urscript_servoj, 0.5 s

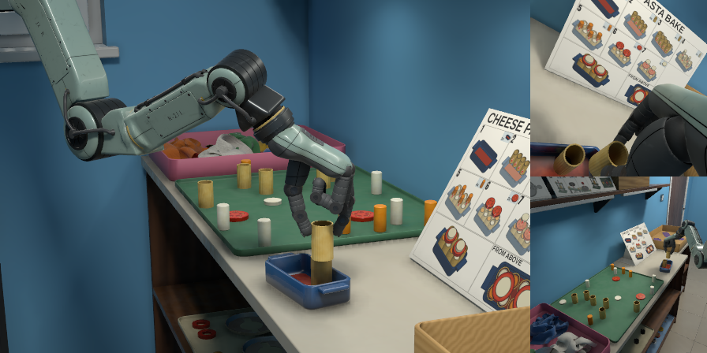R joints 83 22 92 21 -84 -33, 237 -589 127, 0 -1 -100, 69 -73 0, 15, tips 20 32 149, 20 79 150, 8 54 75, -14 52 67. Torso joints 755. Base. Camera -686 -1455 501, 66 71 -23, 73 -68 -2
servoj([1.4562, 0.3906, 1.6114, 0.3703, -1.4627, -0.5840])
rq_move(221)
set_thumb([0.020, 0.032, 0.149])
set_index([0.020, 0.079, 0.150])
set_middle([0.008, 0.054, 0.075])
set_ring([-0.014, 0.052, 0.067])
set_torso([0.755])
set_base([0.000, 0.000, 0.0000])

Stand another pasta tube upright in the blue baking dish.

servoj([1.4550, 0.3810, 1.6027, 0.3704, -1.4454, -0.5897])
rq_move(254)
set_thumb([0.021, 0.043, 0.147])
set_index([0.021, 0.068, 0.147])
